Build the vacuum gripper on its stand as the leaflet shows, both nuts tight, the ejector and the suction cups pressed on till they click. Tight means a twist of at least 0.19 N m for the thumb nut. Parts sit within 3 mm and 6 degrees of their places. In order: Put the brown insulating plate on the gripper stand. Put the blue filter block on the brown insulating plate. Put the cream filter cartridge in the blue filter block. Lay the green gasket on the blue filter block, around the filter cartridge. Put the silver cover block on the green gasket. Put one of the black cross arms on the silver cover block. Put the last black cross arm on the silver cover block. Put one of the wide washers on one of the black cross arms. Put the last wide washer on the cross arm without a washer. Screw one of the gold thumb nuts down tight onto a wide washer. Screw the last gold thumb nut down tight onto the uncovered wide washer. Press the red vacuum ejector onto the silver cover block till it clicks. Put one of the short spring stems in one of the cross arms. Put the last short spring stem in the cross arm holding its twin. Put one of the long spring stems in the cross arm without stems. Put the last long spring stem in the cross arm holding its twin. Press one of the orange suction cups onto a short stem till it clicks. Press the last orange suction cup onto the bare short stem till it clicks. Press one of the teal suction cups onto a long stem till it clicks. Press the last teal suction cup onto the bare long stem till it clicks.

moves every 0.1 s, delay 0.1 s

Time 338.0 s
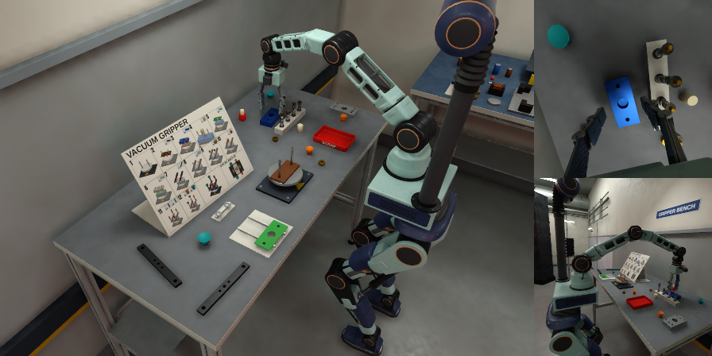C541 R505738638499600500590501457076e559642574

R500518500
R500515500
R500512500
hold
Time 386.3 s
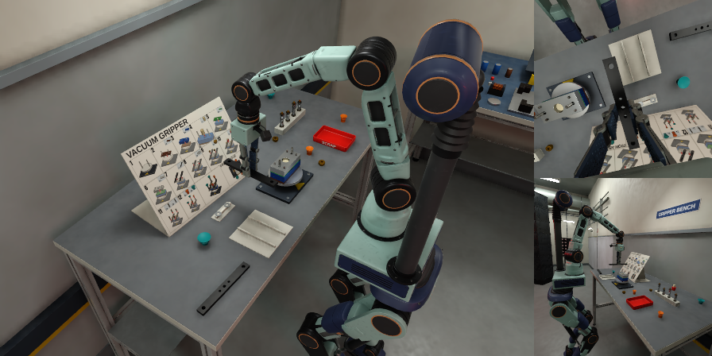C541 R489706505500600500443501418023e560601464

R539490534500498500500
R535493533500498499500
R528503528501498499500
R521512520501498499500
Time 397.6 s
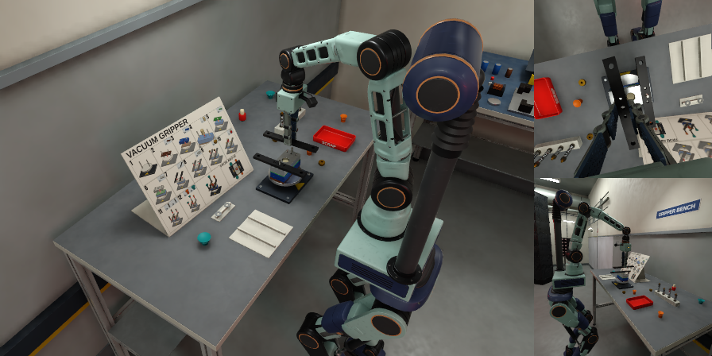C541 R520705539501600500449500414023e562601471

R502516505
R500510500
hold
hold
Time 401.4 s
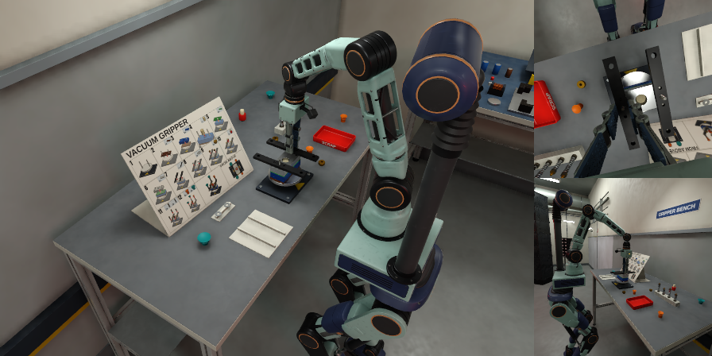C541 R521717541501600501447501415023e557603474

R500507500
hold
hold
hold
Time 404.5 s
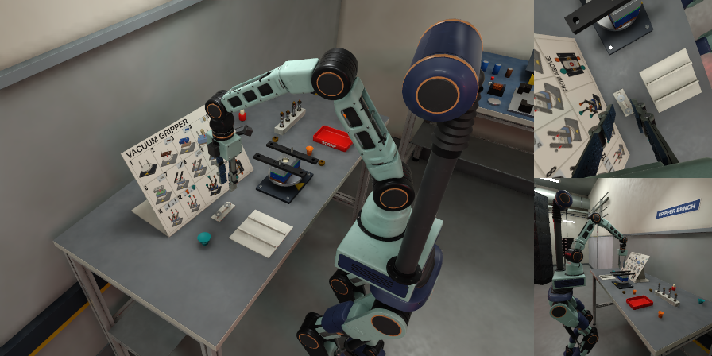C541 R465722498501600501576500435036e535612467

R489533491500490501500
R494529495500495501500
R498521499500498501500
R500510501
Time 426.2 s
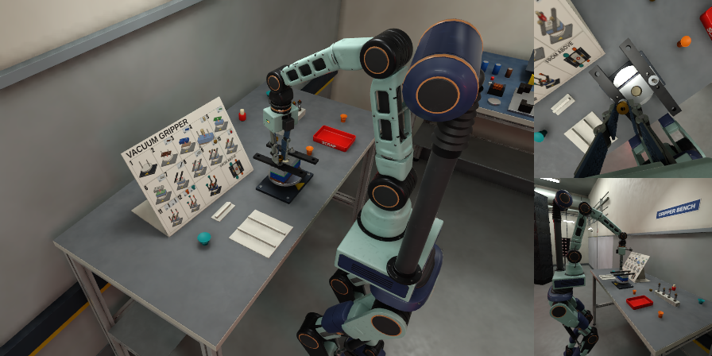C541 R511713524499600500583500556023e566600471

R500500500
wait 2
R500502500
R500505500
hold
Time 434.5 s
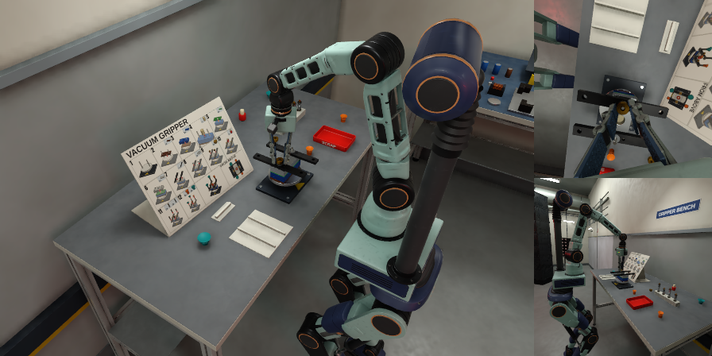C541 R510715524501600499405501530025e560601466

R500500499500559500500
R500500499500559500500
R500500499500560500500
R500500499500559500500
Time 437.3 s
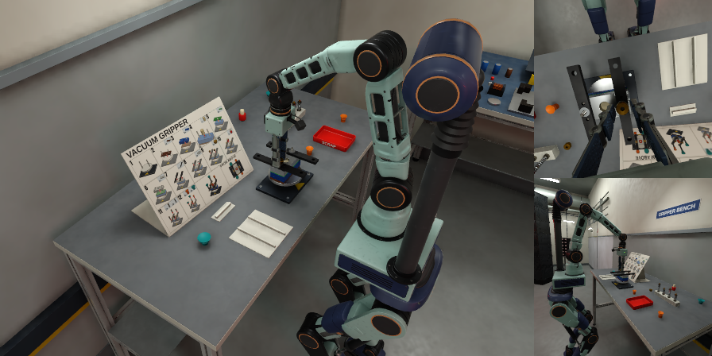C541 R510715523500600501475501403035e563601470

R500500500500441500500
R500500499500441500500
R501500500500441500500
R501500500500442500500
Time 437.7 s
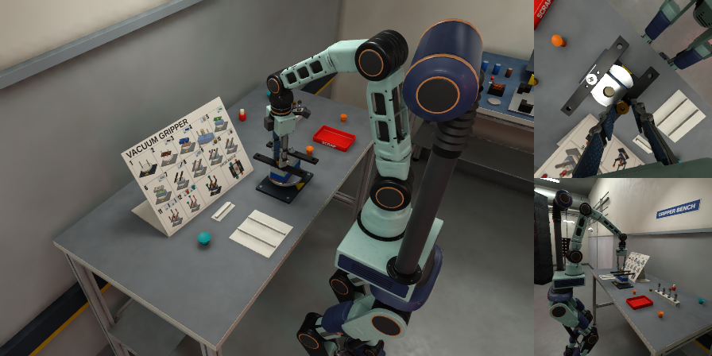C541 R510715523499600501560501420035e564600470

R500501500500440500500
R500500500500441500500
R500500500500449500465
R500500500500491500500
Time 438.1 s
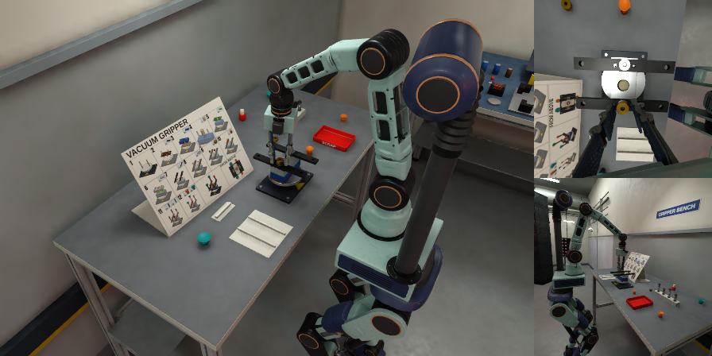C541 R511715523499600500600501495035e565600471

R500500500500535500500
R499500500500554500500
R500500500500559500500
R500500500500559500500
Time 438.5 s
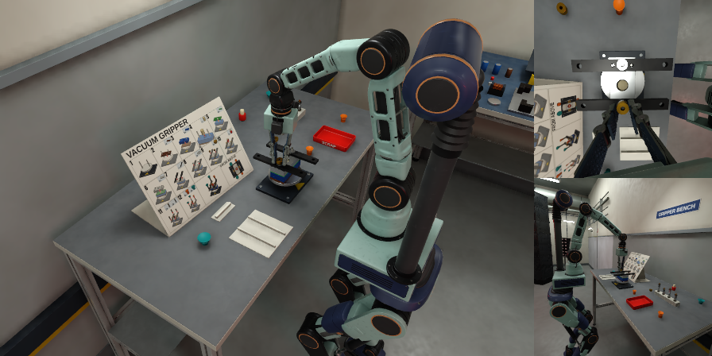C541 R510715523499600501586501449023e564600471

R500500500500558500500
R500500500500559500500
R500500500500560500500e495501495
R501500500500560500500
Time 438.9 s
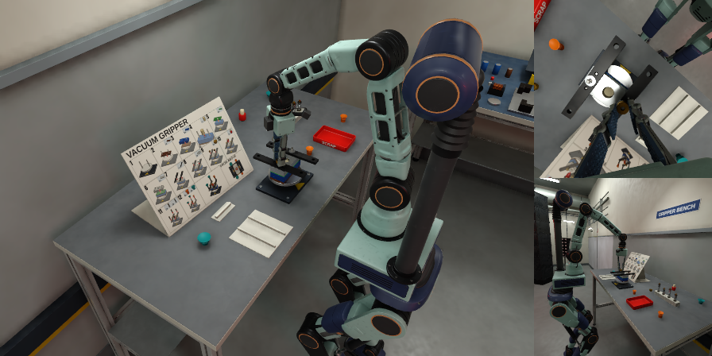C541 R510715523500600501514501401023e563601469

R501500500500559500500
R501500500500559500500
R501500500500558500500
R501500500500559500500
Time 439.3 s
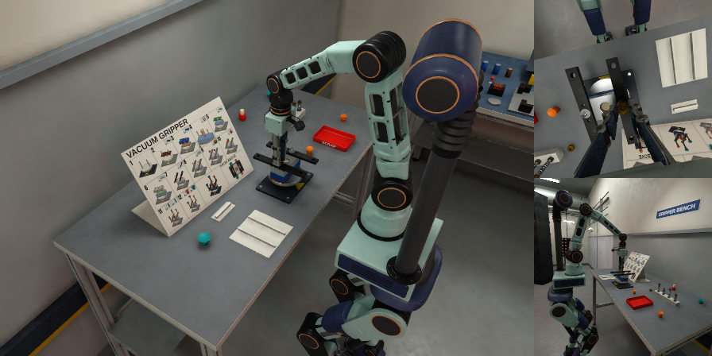C541 R510715524501600501432501427023e561601468

R501500499500560500500
R501500499500559500500
R501500499500559500500
R501500499500559500500
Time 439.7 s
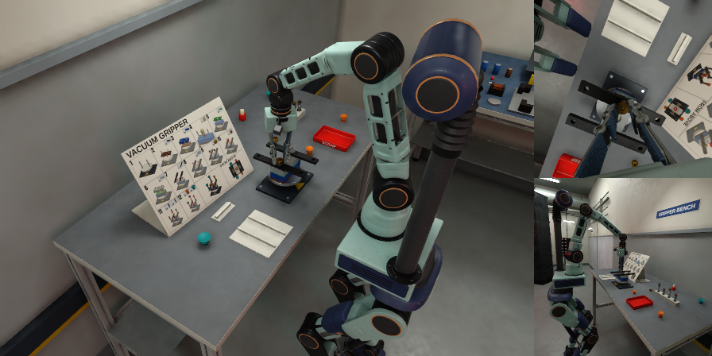C541 R510715524501600500400501508023e560601467

R500500499500559500500e495501494
R500500499500559500500
R500500499500559500500
R500500499500559501500
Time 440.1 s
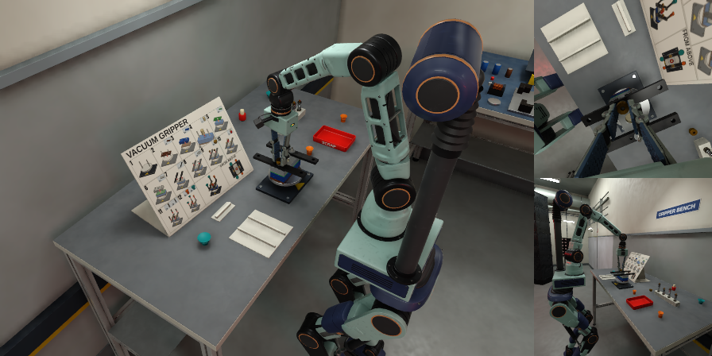C541 R510715524501600499443501582023e558602465

R500500499500560500500
R499500499500559500500e491502491
R499500500500554500500
R499500500500534500500
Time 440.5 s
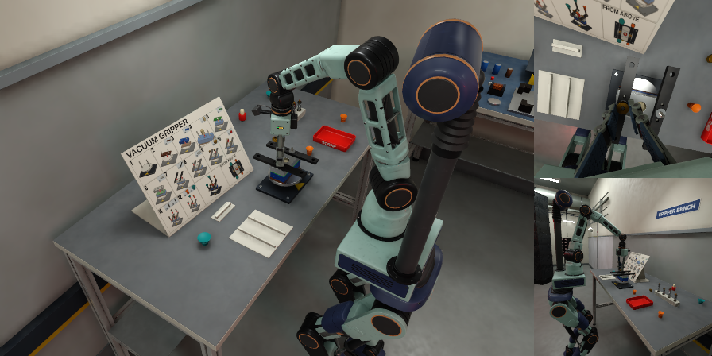C541 R511715524499600499529501596023e555602461

R499500500500512500500
hold
hold
R500500500500475500515
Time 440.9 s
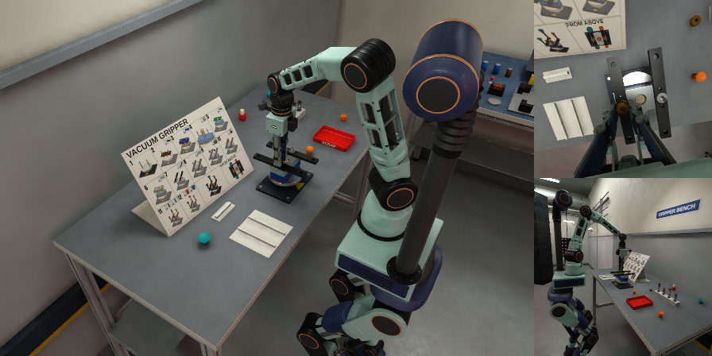C541 R511715524499600499548501588023e554603461

R499500500500450500512
R500500500500440500500
R500499500500441500500
R500499500500441500500
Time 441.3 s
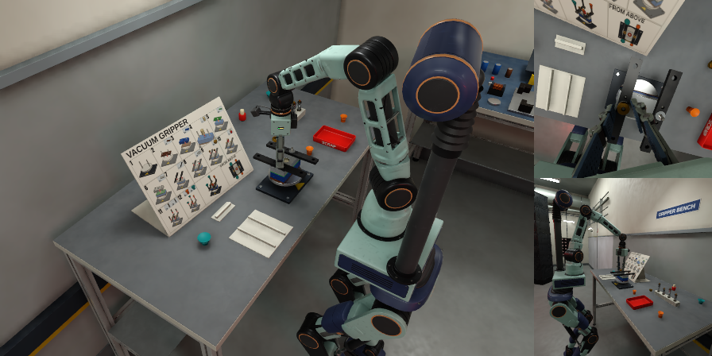C541 R510715524500600499480501598035e558602464

R500500501500441500500
R500500501500441500500
R500500500500441500500
R500500500500441500500
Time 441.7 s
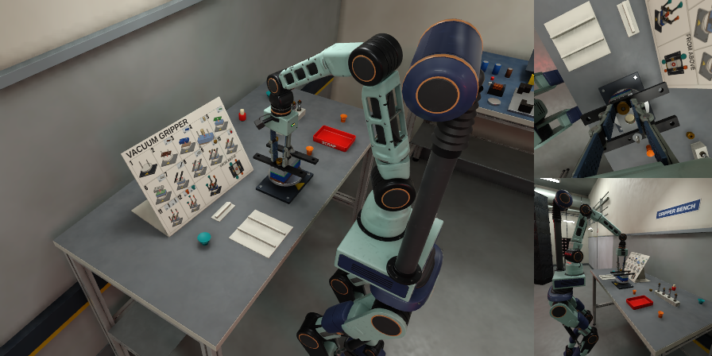C541 R510715524501600500410501545035e560601466

R500501501500442500500
R500501500500441500500
R499500499499440500500
R499500499500441500500
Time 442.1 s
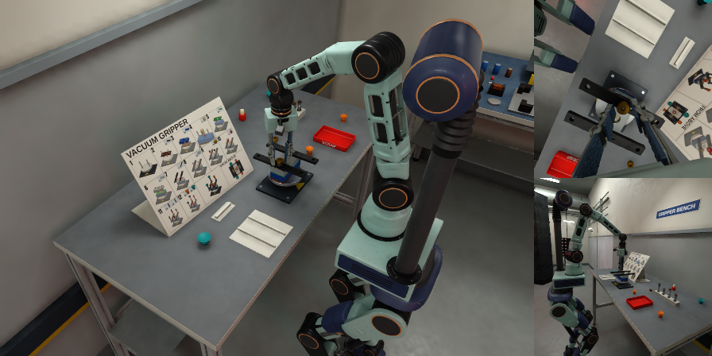C541 R510716524501600500409501458035e562601468

R500500500500442500500
R500500500500440500500
R500500500500441500500
R500500500500441500500
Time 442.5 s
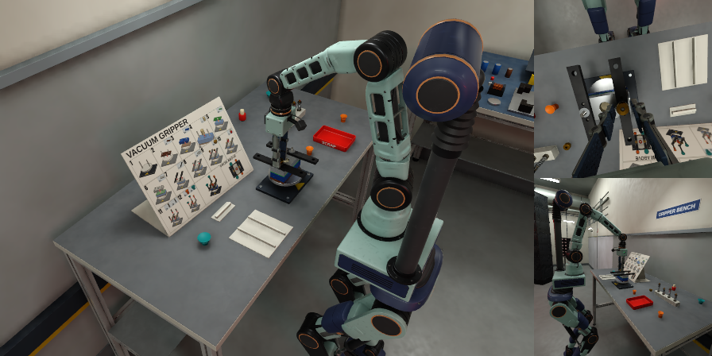C541 R510716523500600501476501403035e563601470

R500500500500442500500
R500500500500441500500
R500499500500441500500
R501499500500441500500e500500499
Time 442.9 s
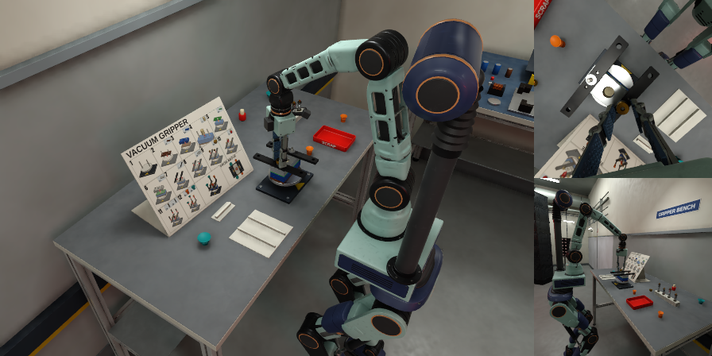C541 R510716523500600501560501420035e564601471

R501500500500440500500
R500501499500441500500
R500500500500450500465
R500500500500491500500
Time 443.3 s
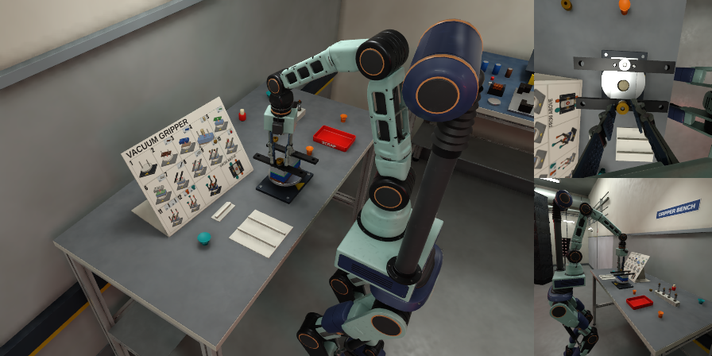C541 R511716524499600500600501495035e564601471

R500500500501534500500
R500500500500555500500
R500500500500559500500
R500500500500560500500
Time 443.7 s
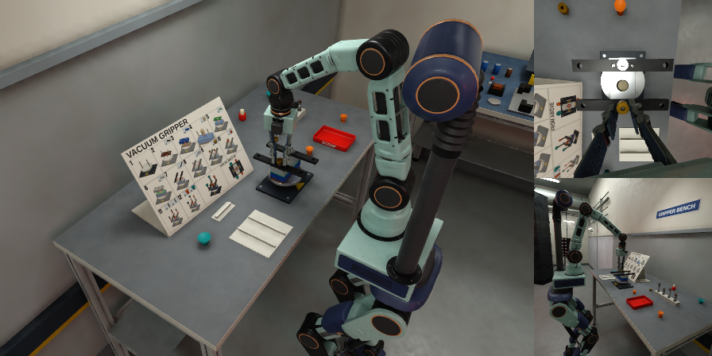C541 R510715523499600501587501450025e564601470

R500500500500560500500
R500500500500559500500
R500500500500559500500
R501500500500559500500
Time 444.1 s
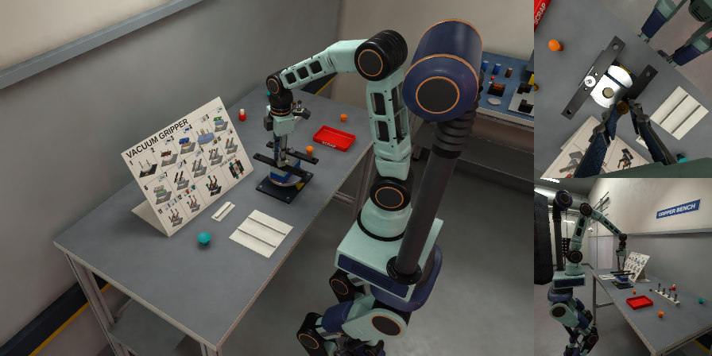C541 R510715523500600501514501401025e563601470

R501500499500558500500
R501500499500559500500
R501500499500559500500
R500500499500559500500e495501494
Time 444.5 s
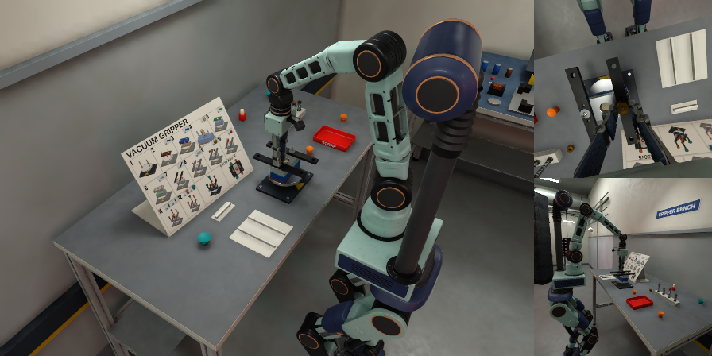C541 R510716524501600500431501427025e562601469

R500500499500558500500
R500500499500559500500
R500500499500559500500
R500500499500559500500
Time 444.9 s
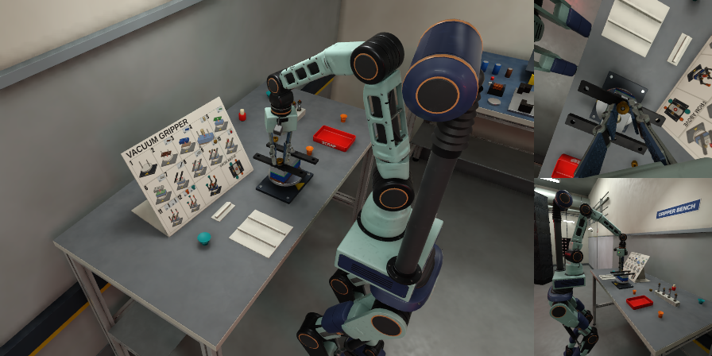C541 R510716524501600500400501508025e560601467

R499500499500559500500
R499500499500559500500
R499500499500558500500
R499499499500560500500e493501492
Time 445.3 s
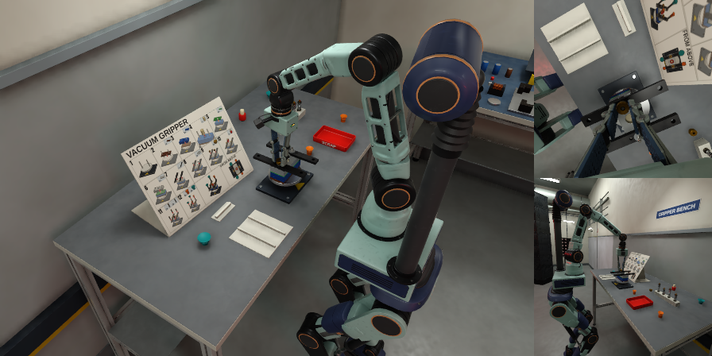C541 R510716524500600499444501583025e558602465

R499499499500559500500
R499500499500560500500
R499500499500555500500
R499500500500534500500
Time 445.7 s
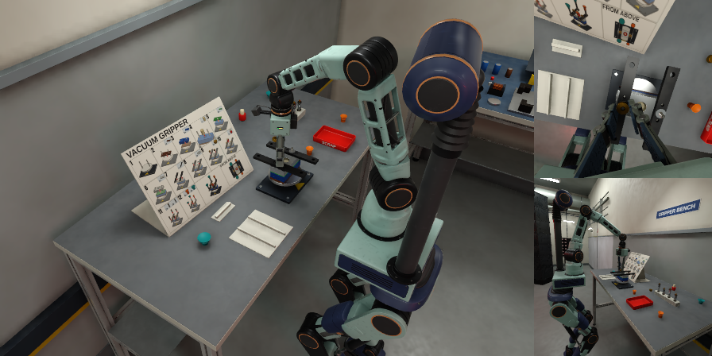C541 R511716524500600499529501596025e555602461

hold
R499500500500502500500
hold
hold
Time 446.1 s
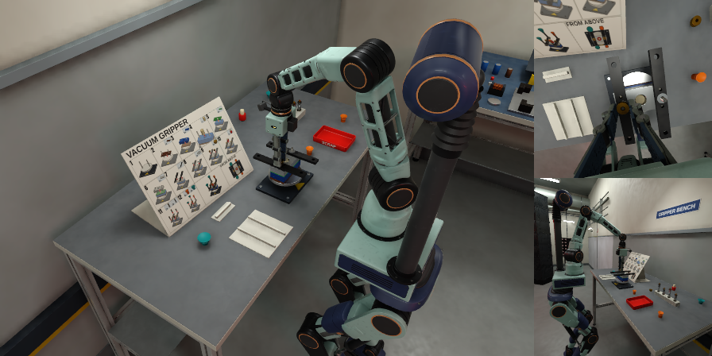C541 R511716524500600499548501588025e554603461

R499500500500476500514
R499500500500453501510
R500500500500445500500
R501500500500444500500
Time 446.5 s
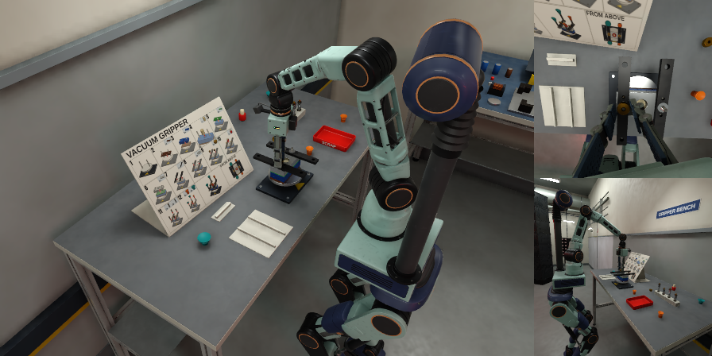C541 R510716524500600499505501600039e557602463

R500500501500444500500
R500500501500445500500
R499500500500445500500
R500500500500446500500
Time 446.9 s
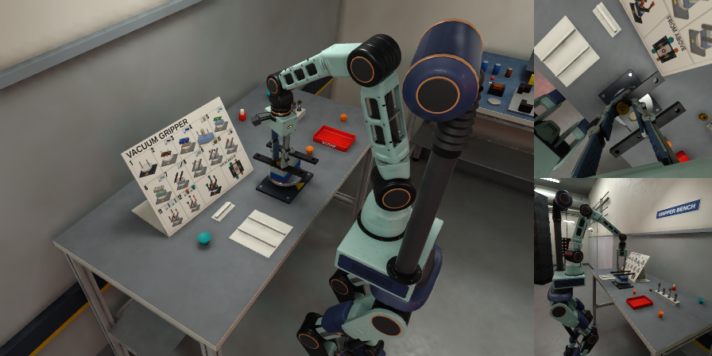C541 R510716524501600499428501570035e559601466

R500500500500445500500
R500500500500445500500
R500500500500444500500
R500500500499445500500
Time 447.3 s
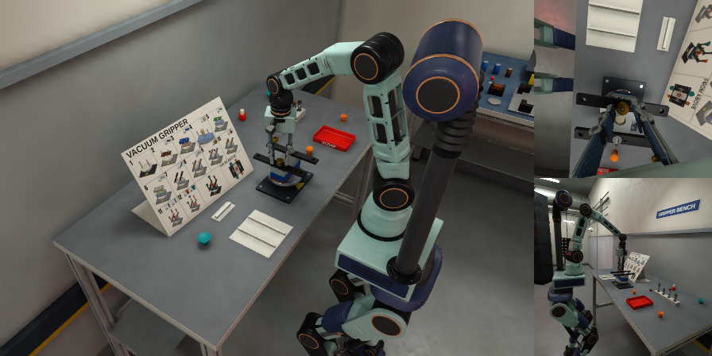C541 R510716524501600500400501494035e561601468

R500500500499444500500
R500500500500445500500
R500500499501445500500
R500500499500445500500
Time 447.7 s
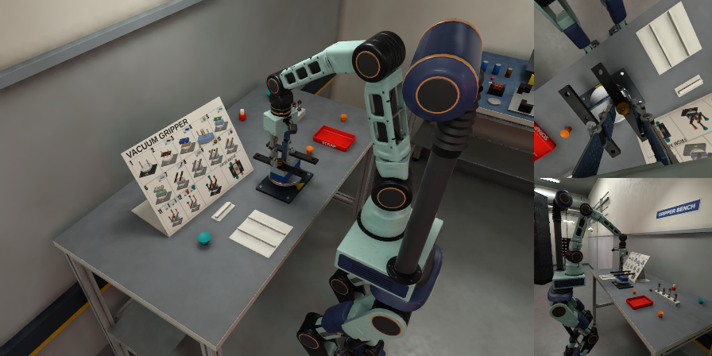C541 R510716524501600501439501421035e562601469

R500500500500445500500
R500500500500445500500
R500500500500445500500
R500500500500444500500
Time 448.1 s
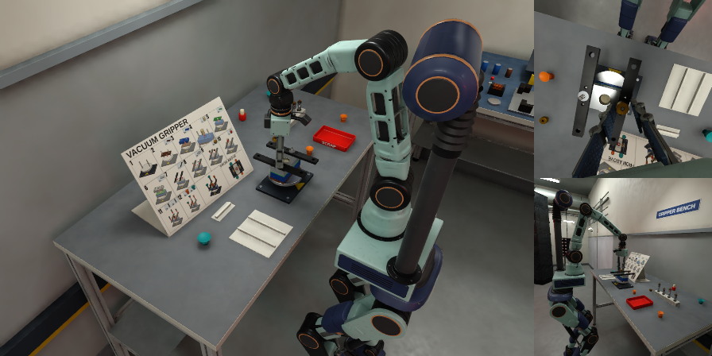C541 R510716523500600501517501402035e564601470

R500500500500444500500
R500500500500445500500e500500499
R500500500500445500500
R500500500500445500500
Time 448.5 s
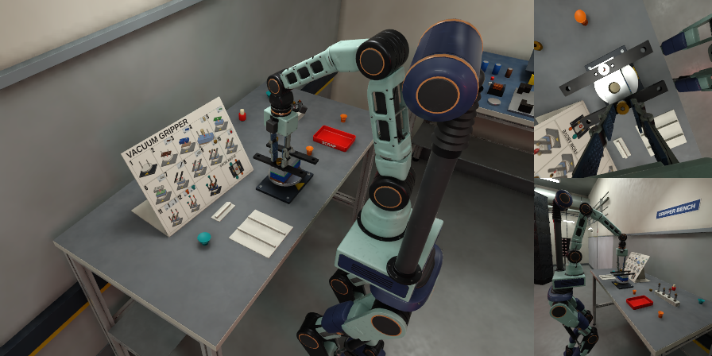C541 R510716523499600501585501447035e564601471

R501500501500444500500
R500500500500444500500
R500500500500445500500
R500499500500448500500
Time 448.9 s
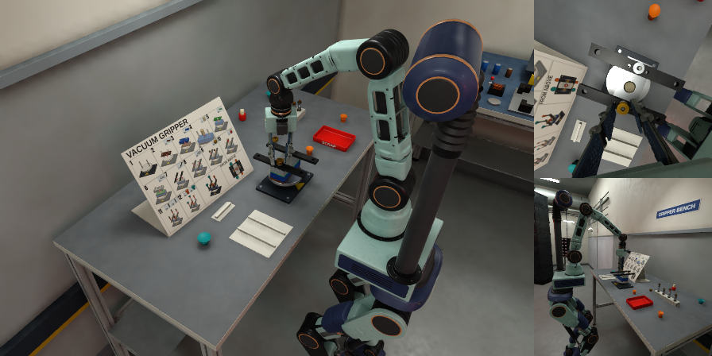C541 R510716524499600500596501529035e565601472

R500499501500468500500
R500500500500488500465
hold
hold
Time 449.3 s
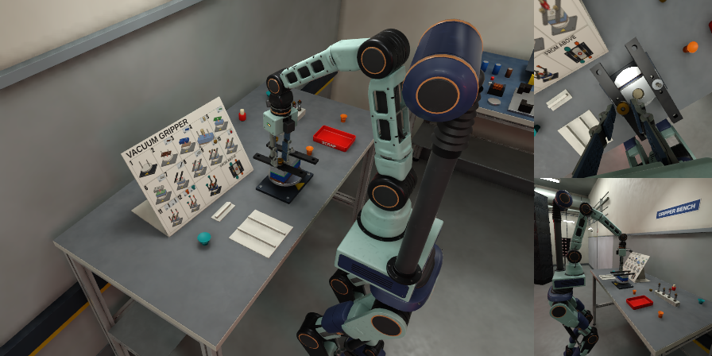C541 R511716524500600499577501564031e565601472

hold
hold
hold
hold
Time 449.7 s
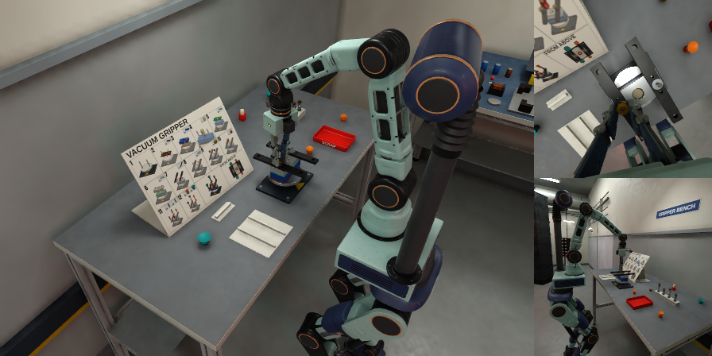C541 R511716524500600499577501563023e565601472

hold
R500500500500524501500
R500500500500547500500
R499500500500555500500
R500500500500556500500
